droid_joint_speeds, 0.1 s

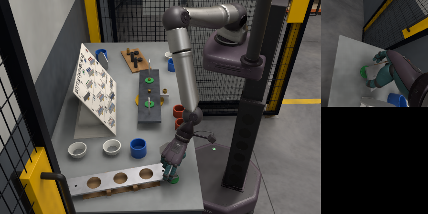R joints -62 76 31 90 43 -34 -71, 123 558 53, 14 -2 -99, 14 99 0, 71, tips 15 4 125, 24 90 125, 6 90 125, -10 40 66, -21 39 59. Torso joints 856. Base. Camera -118 1324 1033, 28 -72 -63, -93 -36 0

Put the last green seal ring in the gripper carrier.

[0.05, 0.05, 0.06, -0.01, -0.01, -0.04, -0.06, 0.26, 0.000, 0.000, 0.000, 0.000, 0.000, 0.000, 0.000, 0.000, 0.000, 0.000, 0.000, 0.000, 0.000, 0.000, 0.000, -0.010, 0.000, 0.000, 0.00]
